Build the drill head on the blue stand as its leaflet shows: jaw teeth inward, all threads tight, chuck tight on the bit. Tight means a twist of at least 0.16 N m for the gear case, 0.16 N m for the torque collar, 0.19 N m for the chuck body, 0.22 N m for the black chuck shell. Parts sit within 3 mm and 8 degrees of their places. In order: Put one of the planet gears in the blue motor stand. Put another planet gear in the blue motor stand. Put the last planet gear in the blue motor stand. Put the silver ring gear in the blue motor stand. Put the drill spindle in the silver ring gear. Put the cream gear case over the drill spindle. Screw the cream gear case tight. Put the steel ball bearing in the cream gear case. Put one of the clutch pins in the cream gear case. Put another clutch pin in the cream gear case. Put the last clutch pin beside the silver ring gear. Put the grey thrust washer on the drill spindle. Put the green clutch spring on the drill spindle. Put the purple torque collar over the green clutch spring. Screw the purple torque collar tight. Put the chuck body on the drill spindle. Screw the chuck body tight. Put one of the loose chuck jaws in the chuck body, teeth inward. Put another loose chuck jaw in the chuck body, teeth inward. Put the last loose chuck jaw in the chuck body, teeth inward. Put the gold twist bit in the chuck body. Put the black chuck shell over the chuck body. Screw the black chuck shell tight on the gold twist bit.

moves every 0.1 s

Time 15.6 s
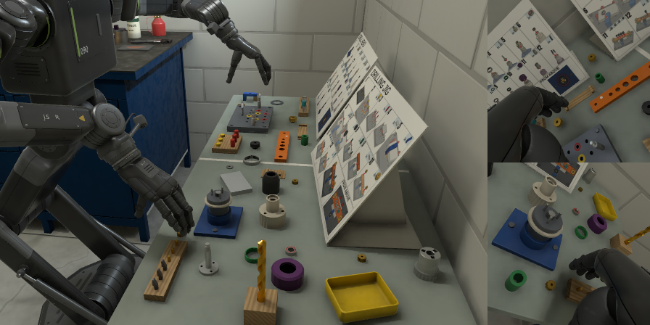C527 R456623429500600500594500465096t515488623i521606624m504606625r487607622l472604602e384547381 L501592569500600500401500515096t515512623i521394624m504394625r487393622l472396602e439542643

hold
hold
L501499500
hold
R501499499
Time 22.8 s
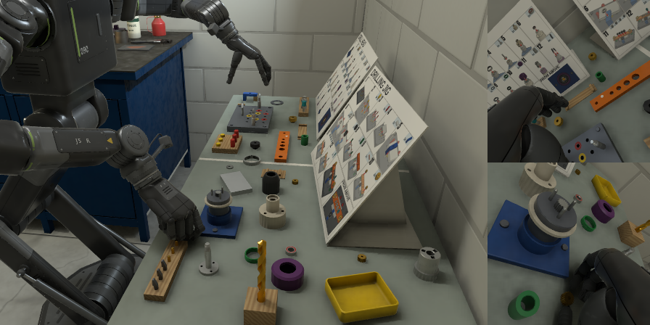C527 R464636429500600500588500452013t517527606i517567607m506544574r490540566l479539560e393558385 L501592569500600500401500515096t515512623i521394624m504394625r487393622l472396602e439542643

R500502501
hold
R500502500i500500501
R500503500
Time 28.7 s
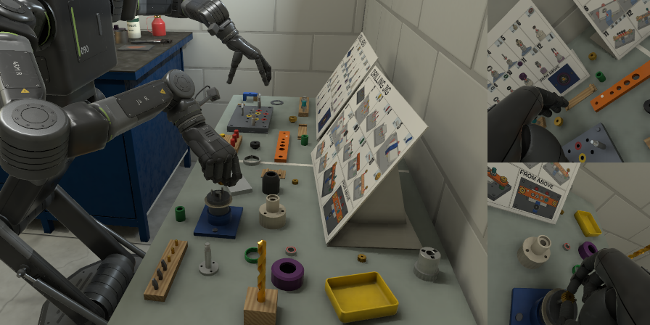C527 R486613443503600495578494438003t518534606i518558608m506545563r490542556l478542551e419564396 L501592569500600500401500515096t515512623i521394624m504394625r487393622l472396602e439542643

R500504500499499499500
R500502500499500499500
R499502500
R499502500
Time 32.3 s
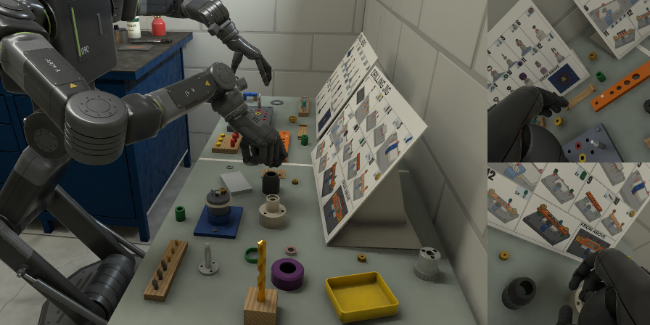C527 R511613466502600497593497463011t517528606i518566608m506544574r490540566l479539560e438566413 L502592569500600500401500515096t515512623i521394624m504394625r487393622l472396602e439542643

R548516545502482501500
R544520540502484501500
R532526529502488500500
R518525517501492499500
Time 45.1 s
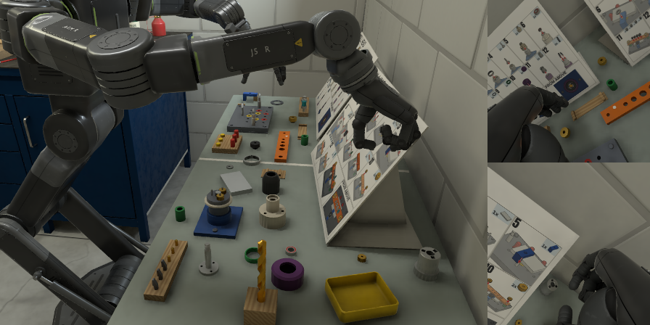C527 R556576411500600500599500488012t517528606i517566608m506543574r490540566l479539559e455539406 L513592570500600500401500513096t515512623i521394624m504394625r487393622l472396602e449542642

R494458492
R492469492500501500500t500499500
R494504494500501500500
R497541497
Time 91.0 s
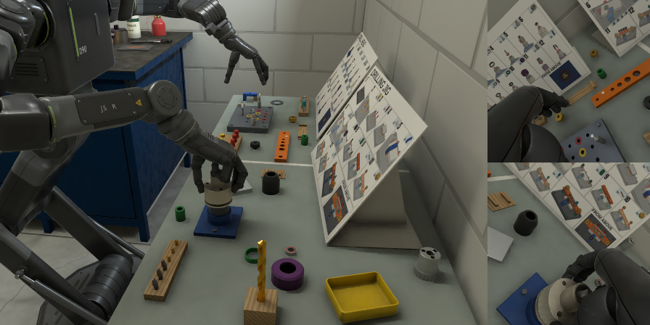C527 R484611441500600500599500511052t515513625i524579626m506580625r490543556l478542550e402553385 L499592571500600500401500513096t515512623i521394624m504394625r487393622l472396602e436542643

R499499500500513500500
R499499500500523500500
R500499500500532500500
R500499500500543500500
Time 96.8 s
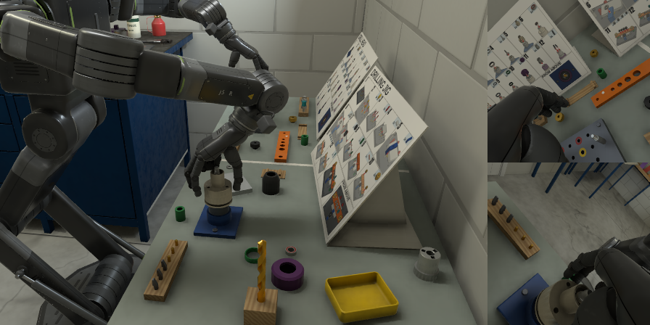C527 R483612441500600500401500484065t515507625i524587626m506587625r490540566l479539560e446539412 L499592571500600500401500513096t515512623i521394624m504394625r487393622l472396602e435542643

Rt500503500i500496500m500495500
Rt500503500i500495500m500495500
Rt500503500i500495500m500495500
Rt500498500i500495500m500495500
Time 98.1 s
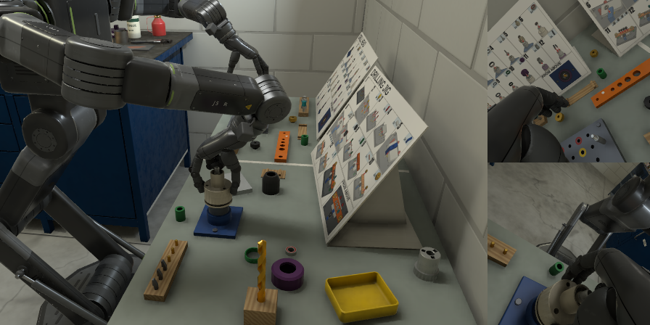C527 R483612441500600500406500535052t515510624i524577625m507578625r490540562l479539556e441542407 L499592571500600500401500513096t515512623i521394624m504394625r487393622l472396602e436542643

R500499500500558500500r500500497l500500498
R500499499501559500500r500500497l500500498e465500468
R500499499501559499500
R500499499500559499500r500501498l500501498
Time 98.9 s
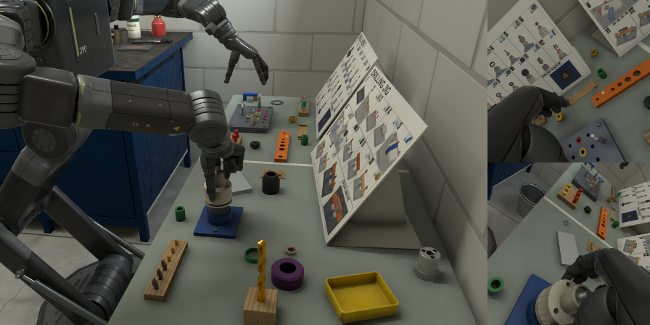C527 R484612442499600500529500596052t515511625i524577626m506578625r490541557l479541552e413540387 L499592571500600500401500513096t515512623i521394624m504394625r487393622l472396602e435542643

R499500497500542499500
R499500497500537499500r500502499l500501499
R498500498500534500500
R498500498499533500500
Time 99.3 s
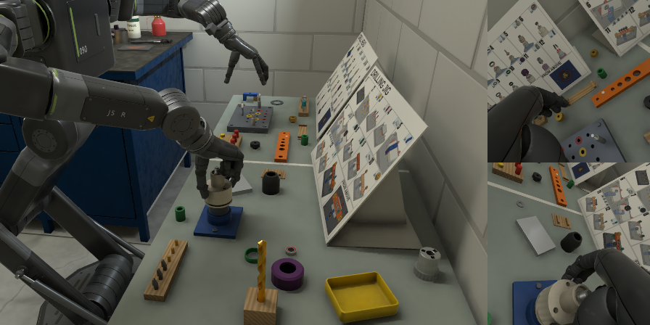C527 R484612442500600501573500569052t516511625i524577626m506579625r490543556l478542551e407535384 L499592571500600500401500513096t515512623i521394624m504394625r487393622l472396602e436542643

R498500498499533500500e493505498
R498500498499534500500
R498500498499536501500
R498500498499542500500
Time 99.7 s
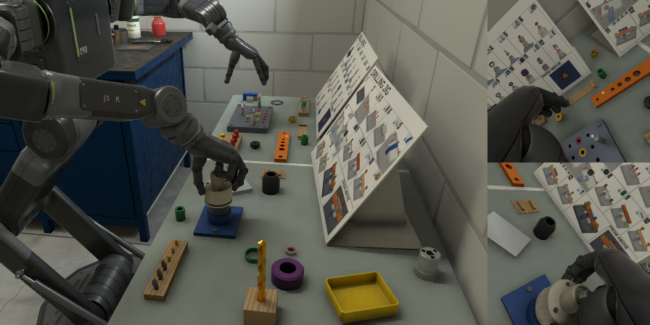C527 R484612441500600501595500531052t516511625i524578626m506579625r490543556l478542551e405537384 L499592571500600500401500513096t515512623i521394624m504394625r487393622l472396602e436542643

R498500498499547500500
R497500498499552500500
R497500498499556501500e539513519
R497500499499559501500t498513499m500490498
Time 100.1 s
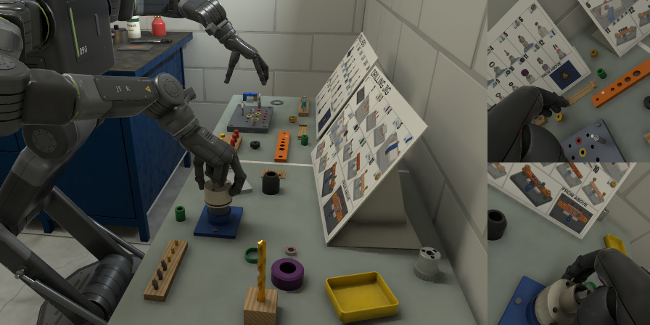C527 R484612441500600501594500466052t516511625i524578626m506578625r490543556l478542551e414543387 L499592571500600500401500513096t515512623i521394624m504394625r487393622l472396602e436542643

R497500499499559501500e548514530
R497500499499544501500
R497499500499523501500
hold
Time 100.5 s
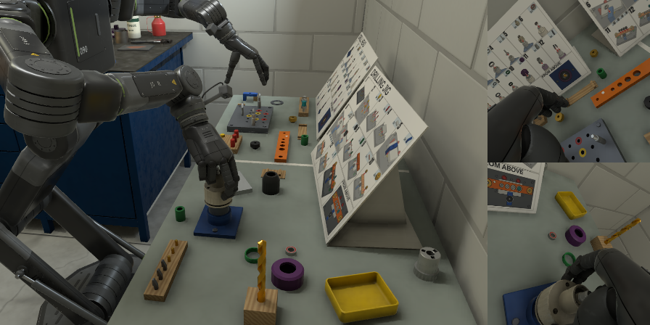C527 R485612441501600501559500419052t515510625i524577626m506578625r490543556l478542551e427547395 L500592571500600500401500513096t515512623i521394624m504394625r487393622l472396602e436542643

hold
hold
R499499500500500500500
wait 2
Rt501515499
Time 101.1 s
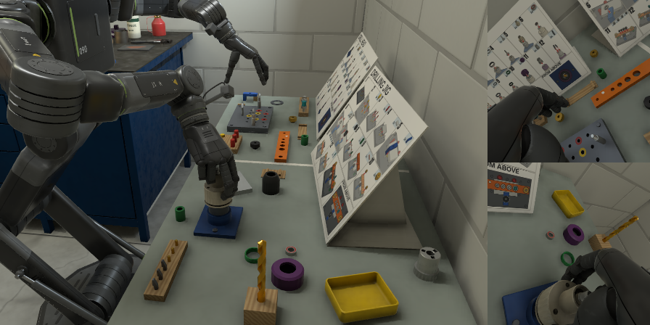C527 R485612441501600501558500419052t514510625i524577626m506578625r490543556l478542551e427547396 L499592571500600500401500513096t515512623i521394624m504394625r487393622l472396602e435542643

R499499500500500500500
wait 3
R498499500500498501500t501513499i499493499m500492498
R497500500499496501500t500505500i500497500m500497500
R496500500499489501500t500499500i500501500m500501500
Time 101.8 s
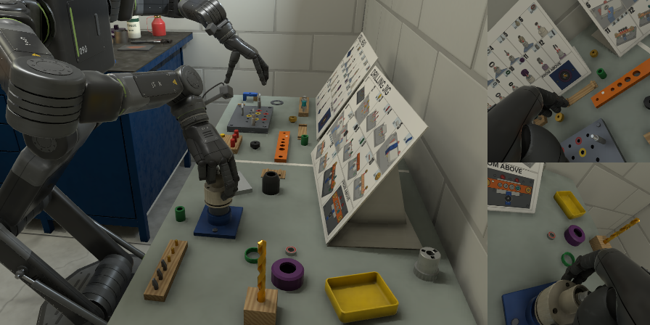C527 R484612441500600500561500421053t516510625i524577626m506578626r490543556l478542551e427547396 L499592571500600500401500513096t515512623i521394624m504394625r487393622l472396602e436542643

R497500501500480500500t499499500i500501500
R497500500501464500500t499498500i500501500m500501500
R498500500501449500500t499497500i500501500m500502500e460487476
R498499500500440500500t499495500i500504500m500505500
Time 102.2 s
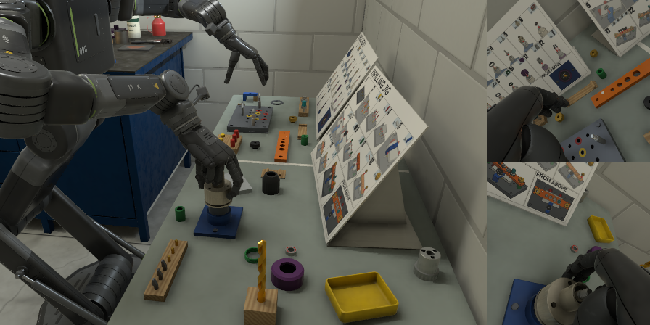C527 R484612441499600500592501460059t515507625i524581626m506581626r490543556l478542551e418544389 L499592571500600500401500513096t515512623i521394624m504394625r487393622l472396602e436542643

R498498501500440500500t500495500i499509500m500509500r500499502l500499501
R499498501500446499500t500499500i499509499m500506500r500498506l501498505e471482487
R500498501501454499500r500498504l501497505
R500499500501459499500i500500499r500498507l501498506
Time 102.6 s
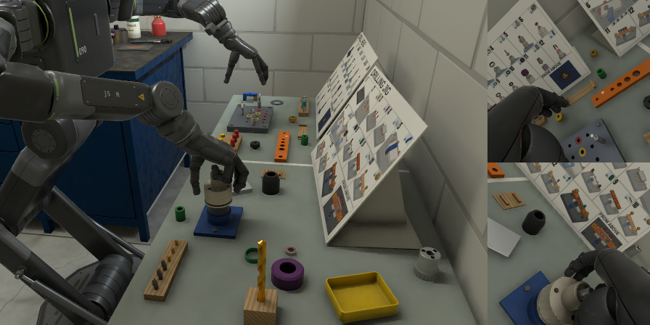C527 R483612441499600499596501527069t515505625i523590625m506588626r490541560l479539555e407538384 L499592571500600500401500513096t515512623i521394624m504394625r487393622l472396602e435542643

R500499499501463500500l500500503
R501498499501466499500r500499505l500500503
R501498500501467499500t500501500i500499501r500500502
R500499500500467500500e509497503
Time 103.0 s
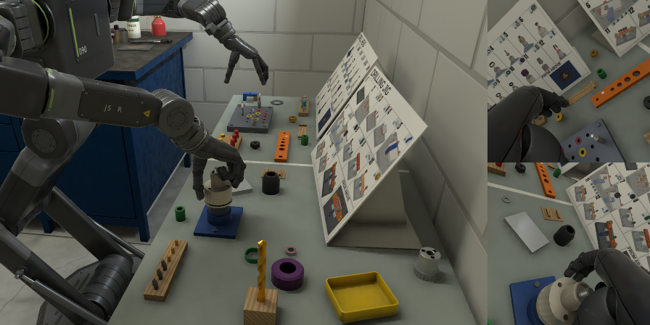C527 R484612441500600500575500566068t515505625i524588625m506588626r490540566l478539559e406535384 L499592571500600500401500513096t515512623i521394624m504394625r487393622l472396602e436542643

R500499500500465500500l501500501
R500498500500462500500
R499499501501459500500e519509508
R499499501501452500500
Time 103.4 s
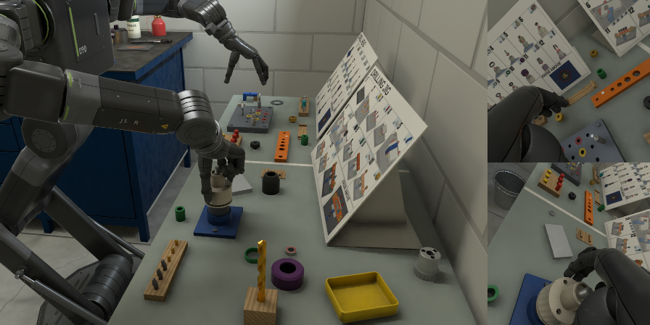C527 R483612441500600500533500594067t515506625i524588626m506588626r490540566l479539559e412537386 L499592571500600500401500513096t515512623i521394624m504394625r487393622l472396602e436542643

R499499500500445500500e538507519
R499499500500439500500
R499499500500438500500
R499499501500438500500e544503533
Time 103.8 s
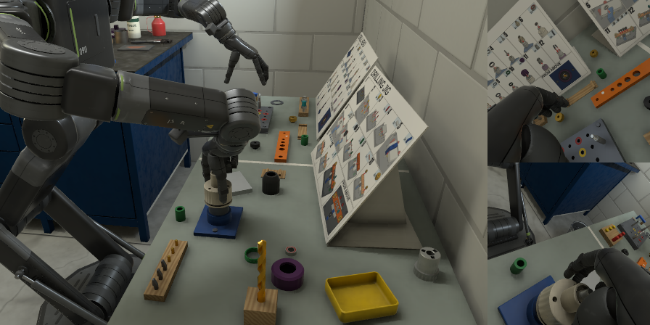C527 R483612441500600501457499590067t515506625i524588626m506588626r490540566l479539559e427540394 L499592571500600500401500513096t515512623i521394624m504394625r487393622l472396602e436542643

R499499500499438500500
R499499499499438500500e538496535
R499500499499438500500
R500499498499438500500
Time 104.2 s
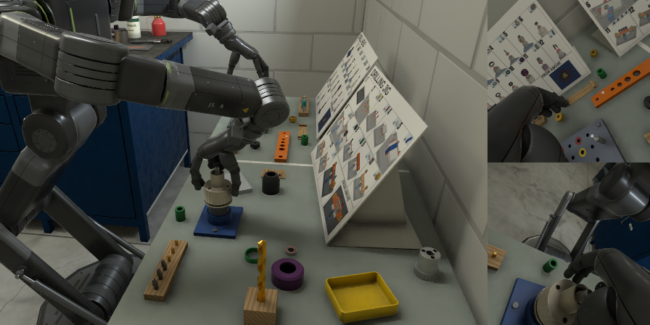C527 R483612441500600502405500530067t515506625i524588626m506588626r490540566l479539559e441540407 L500592571500600500401500513096t515512623i521394624m504394625r487393622l472396602e436542643

R500499498498440499500e521492524
R500499498498459500500
R499499499499481500500
R499500498499495500500
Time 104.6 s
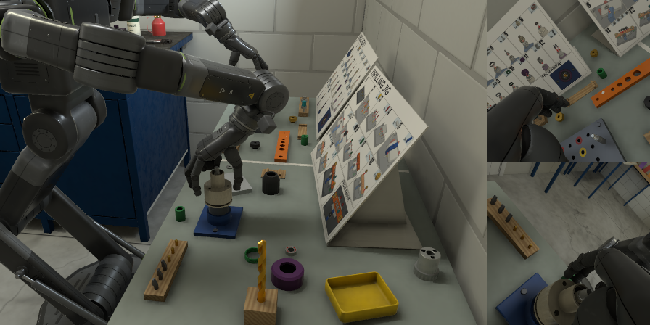C527 R483612441499600501401499484067t515506625i524588626m506588626r490540566l479539559e446538413 L499592571500600500401500513096t515512623i521394624m504394625r487393622l472396602e435542643

hold
hold
R499499500t500503500i500497500m500495500
hold
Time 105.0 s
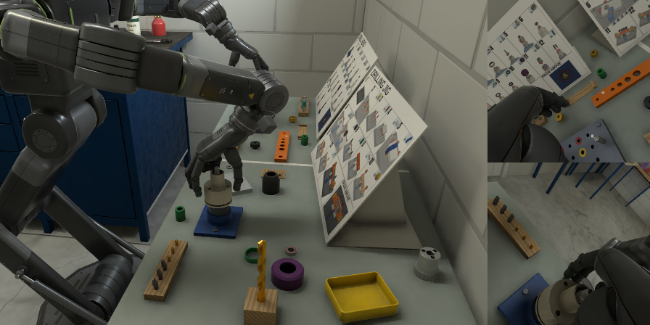C527 R484612441500600500401500483064t515507625i524586626m506586626r490540566l479539559e447538413 L499592571500600500401500513096t515512623i521394624m504394625r487393622l472396602e436542643

Ri500497500m500495500
Rt500503500i500496500m500495500
Ri500496500m500495500
Rt500503500i500496500m500495500
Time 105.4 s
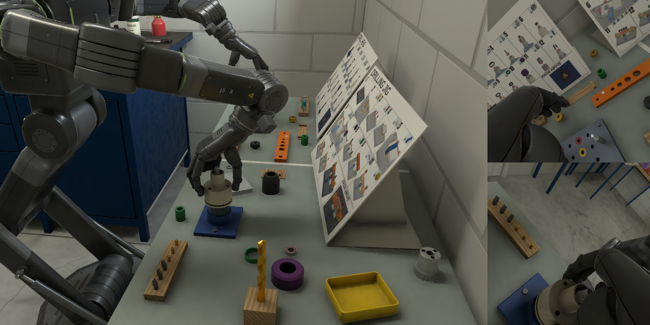C527 R484612441500600500401500483056t515509625i524582626m506580626r490540566l479539559e446538413 L499592571500600500401500513096t515512623i521394624m504394625r487393622l472396602e435542643

Rt500498500i500496500m500498500
Ri500495500m500500499
R499499499500503500500i500495500
R499499499500508500500t500503499i500499499m500497499
R499499500500516500500t501509499i500497499m500495499r500500498l500500498
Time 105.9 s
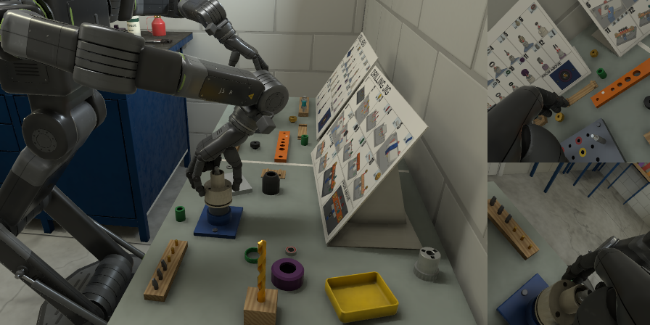C527 R483612441500600500401500487056t515508625i524579626m506580625r490540566l479539559e446538413 L499592571500600500401500513096t515512623i521394624m504394625r487393622l472396602e436542643

R499499500500526500500t501515499i499494499m500492499r500500497
R499499500500538499500i499493499l501500497e490504487
R499499500501548499500t501515499i499491499m500490498r500500497
R499499500501555499500r500500497l501501498
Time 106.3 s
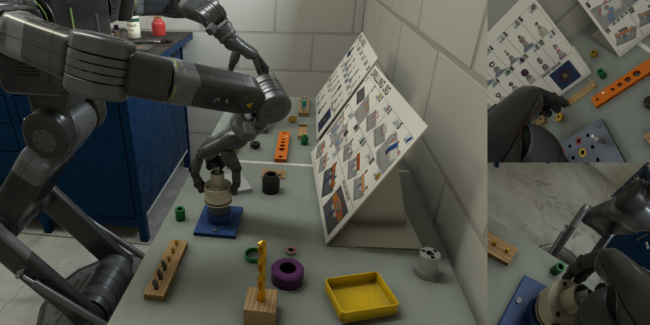C527 R483612441500600499405500532053t515511624i524578625m506579625r490540563l479539556e442540408 L500592571500600500401500513096t515512623i521394624m504394625r487393622l472396602e436542643

R500499500501559500500l500500498e470502470
R500499500500559500500r500500497l500500498
R500499499500559500500
R500499499500559499500r500501497l500501498e455496467
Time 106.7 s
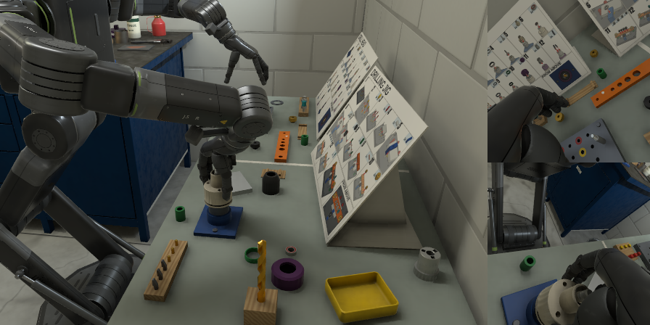C527 R483612441500600499454500589052t515511624i524578625m507578625r490540559l479539554e430540397 L499592571500600500401500513096t515512623i521394624m504394625r487393622l472396602e435542643

R500499498500559499500
R500499498500558499500e458489475
R500499498501553499500r499501498l500501498
R499500498500549499500e471484486
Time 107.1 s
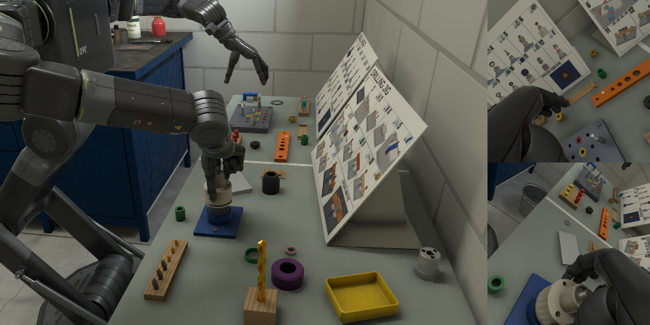C527 R484612441499600500528500596052t515511624i524578625m507579625r490541557l479541552e415537387 L499592571500600500401500513096t515512623i521394624m504394625r487393622l472396602e435542643

R499500498500542499500
R499500498500535499500r500502499
R498500498500531500500
R498500498499531500500e489499496
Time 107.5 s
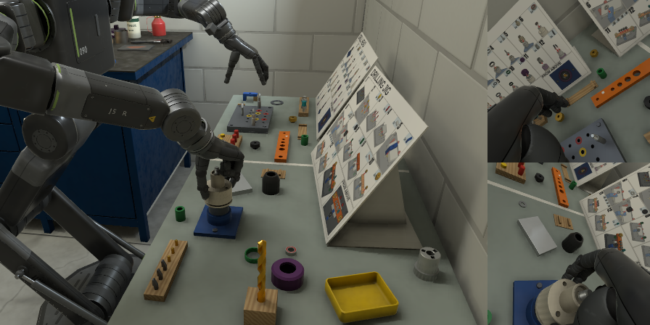C527 R484612441500600501571500570052t515511624i524578625m507579625r490543556l478541551e408532385 L499592571500600500401500513096t515512623i521394624m504394625r487393622l472396602e436542643

R498500499499532500500e489509496
R498500498499533500500e490518497
R498500498499534500500
R498500498499537500500
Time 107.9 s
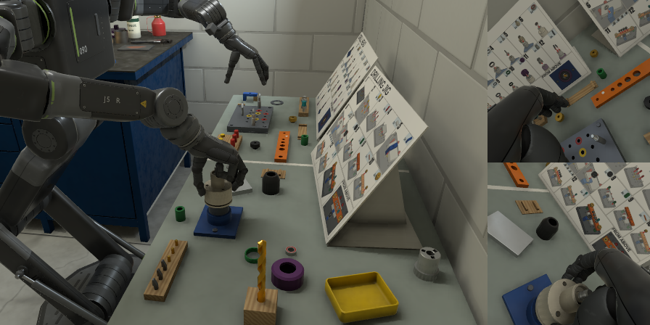C527 R484612441499600501594500534052t515511624i524579625m507579625r490543556l478541551e405537384 L499592571500600500401500513096t515512623i521394624m504394625r487393622l472396602e436542643

R498500498499544500500
R498500498499550500500
R498500499499555500500
R498500499499558500500
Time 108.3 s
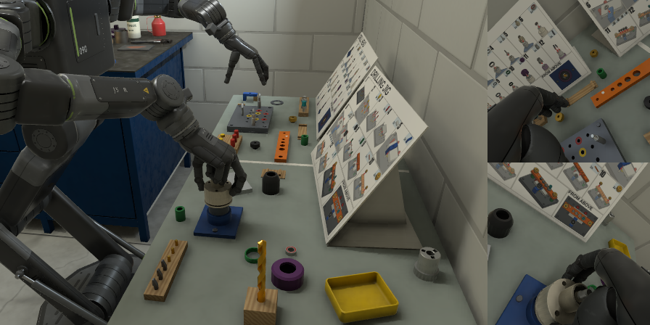C527 R484612441500600501596500472052t516511624i524579625m507579625r490543556l478541551e412543387 L499592571500600500401500513096t515512623i521394624m504394625r487393622l472396602e436542643

R498500499499558501500e547515528
R498500499498551501500
R497499500498532501500
hold
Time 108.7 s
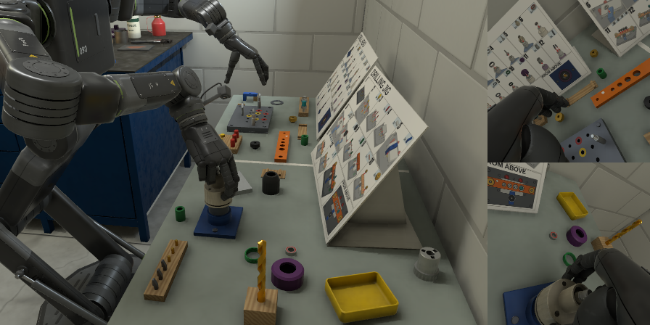C527 R484612441500600500560500420052t516511624i524578625m507578625r490543556l478541551e427548395 L500592571500600500401500513096t515512623i521394624m504394625r487393622l472396602e436542643

hold
hold
R499499500500500500500
R499499500t498514499l500501500
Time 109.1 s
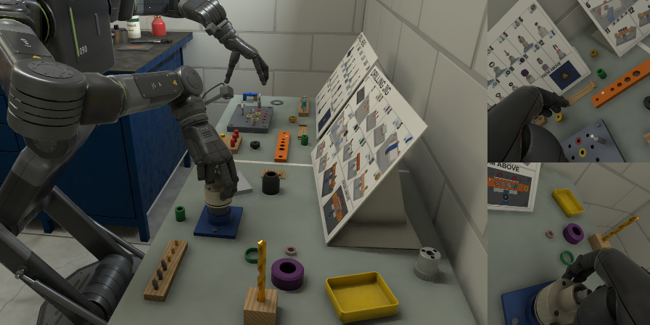C527 R484612441500600500558500419052t516511624i524578625m507578625r490543556l478541551e427548396 L499592571500600500401500513096t515512623i521394624m504394625r487393622l472396602e435542643

hold
hold
R499499500500500500500
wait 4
R498499500500498500500t499508499i500495499m500495499
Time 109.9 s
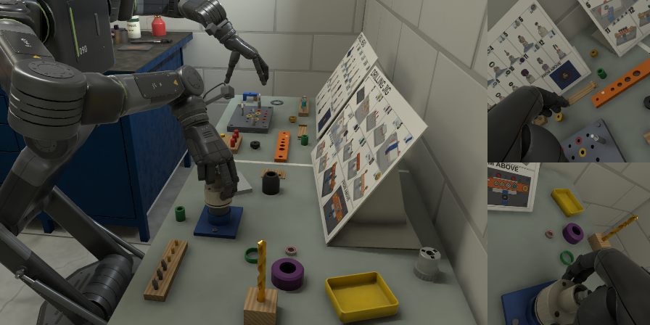C527 R484612441500600500557500418052t515510625i524578625m506578625r490543556l478542551e427548396 L499592571500600500401500513096t515512623i521394624m504394625r487393622l472396602e436542643

R497500500500495500500t500501500i500499500m500499500
R497500500500488500500t500499500i500501500m500501500
R498499500500479500500t500498500i500501500m500501500
R499499501500464500500t499498500i500502500m500502500
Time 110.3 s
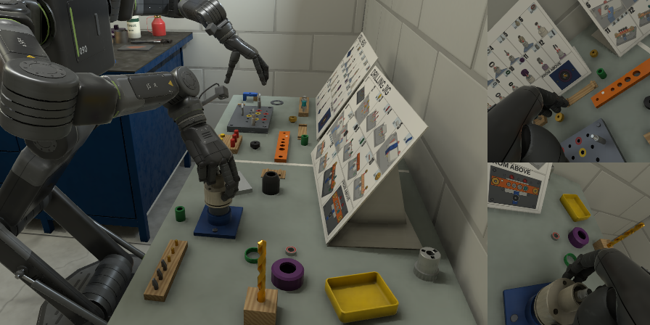C527 R484612441500600500568500427056t516509624i524581625m506580625r490543556l478542551e424547394 L499592571500600500401500513096t515512623i521394624m504394625r487393622l472396602e436542643

R499499501500450500500t500497500i500502500m500502500e463485477
R499499501500440500500t500495500i499508500m500508500r500499502l500499501
R498499500500440500500t500498500i499508500m500509500r500498506l501497503
R499499500501446499500i500505500m500507500r500499505l501498506e469482486
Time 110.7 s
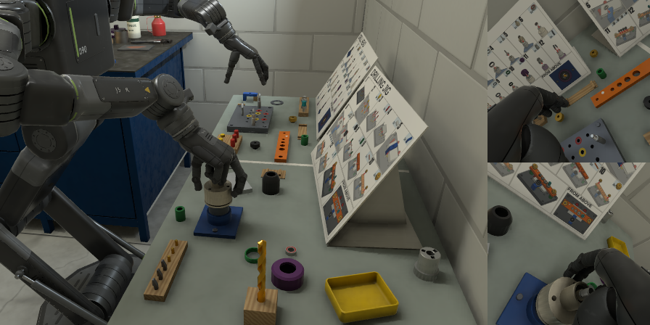C527 R483612441499600499599501489067t515505624i524588625m506587625r490542558l478541552e410542386 L499592571500600500401500513096t515512623i521394624m504394625r487393622l472396602e436542643

R500498499501454499500i500501500m500501500r500499503l501499504
R501498499501460499500i500499500r500498504l500500502
R500499499501463500500l500500502
R500499500501466500500r500499503
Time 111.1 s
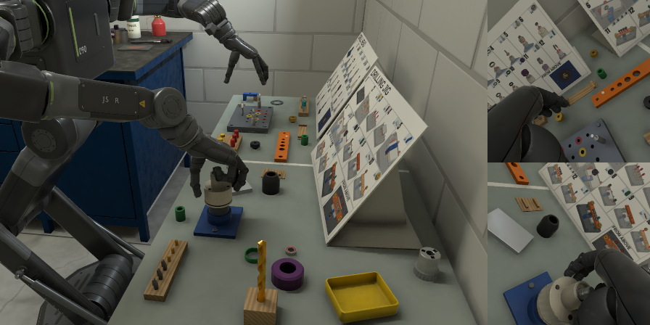C527 R483612441499600499590501544068t515506624i524588625m506588625r490539563l478540556e405536384 L499592571500600500401500513096t515512623i521394624m504394625r487393622l472396602e435542643

R501498500501467499500r500500502
R500499500500467499500l500500502
R500499500500465500500r500501501e512500504
R499499500500463500500r500501501
